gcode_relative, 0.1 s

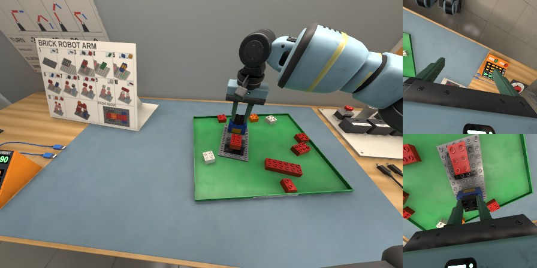R 595 -172 78, 0 0 -100, 34 94 0, 30. L 333 350 319, 0 0 -100, 0 100 0, 110. Base. Head -5 45. Camera 242 -7 369, 70 -6 -71, -9 -100 0

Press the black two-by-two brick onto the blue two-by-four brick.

T1 G91 G1 X-0.6 Y-0.3 Z-3.1 A0.0 B0.0 C0.0 S1.5
